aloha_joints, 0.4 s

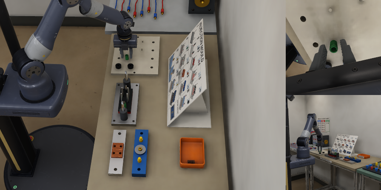R joints -34 45 87 0 48 123, 444 263 41, 0 -1 -100, 100 2 0, 32. Torso joints 538. Base. Camera 698 -1220 1523, -8 64 -77, 100 8 -4
[-0.601, 0.785, 1.521, -0.007, 0.839, 2.155, 0.29, 0.538, 0.000, 0.000, 0.000]

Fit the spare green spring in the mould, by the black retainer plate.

[-0.601, 0.785, 1.525, -0.004, 0.826, 2.152, 0.10, 0.539, 0.000, 0.000, 0.000]
